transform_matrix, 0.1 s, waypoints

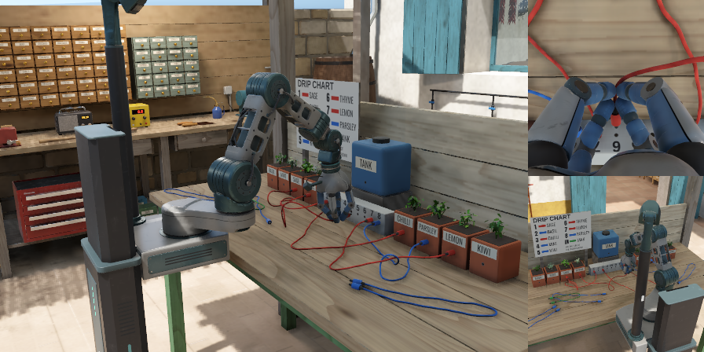R 554 -63 904, 14 1 -99, 69 72 11, 6, tips 0 -13 158, 13 0 158, 0 12 158, -16 0 157. Base. Camera -435 -1427 1466, 45 86 -24, 88 -48 -3
matrix: -0.708 0.691 0.145 0.554 0.699 0.715 0.007 -0.063 -0.099 0.106 -0.989 0.904; gripper: 0.006; thumb: 0.000 -0.013 0.158; index: 0.013 0.000 0.158; middle: 0.000 0.012 0.158; ring: -0.016 0.000 0.157
base: 0.000 0.000 0.000

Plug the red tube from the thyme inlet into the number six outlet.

matrix: -0.720 0.677 0.150 0.585 0.686 0.728 0.005 -0.062 -0.106 0.106 -0.989 0.890; gripper: 0.000; thumb: 0.000 -0.008 0.156; index: 0.005 0.000 0.154; middle: 0.000 0.004 0.154; ring: -0.010 0.000 0.155
